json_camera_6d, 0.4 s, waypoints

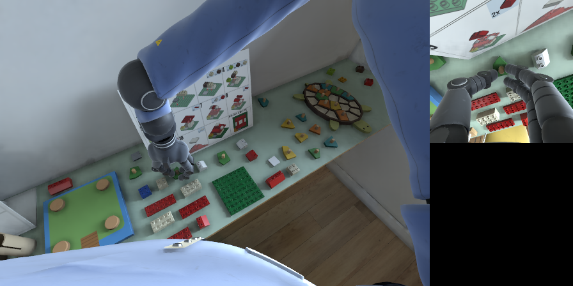R -130 100 636, 0 58 81, 100 -3 2, 12, tips 0 -18 176, 15 16 178, -15 16 178. Base. Camera 609, 0 -58 -82
{"arm": {"position": [-0.130, 0.100, 0.636], "rotation": [-0.031, -0.812, 0.582, 1.000, -0.027, 0.017], "gripper": 0.012, "thumb": [0.000, -0.018, 0.176], "index": [0.015, 0.016, 0.178], "middle": [-0.015, 0.016, 0.178]}, "base": [0.000, 0.000, 0.000]}

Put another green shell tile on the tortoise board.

{"arm": {"position": [-0.130, 0.099, 0.636], "rotation": [-0.032, -0.812, 0.582, 1.000, -0.027, 0.017], "gripper": 0.001, "thumb": [0.000, -0.015, 0.176], "index": [0.015, 0.011, 0.178], "middle": [-0.015, 0.008, 0.178]}, "base": [0.000, 0.000, 0.000]}
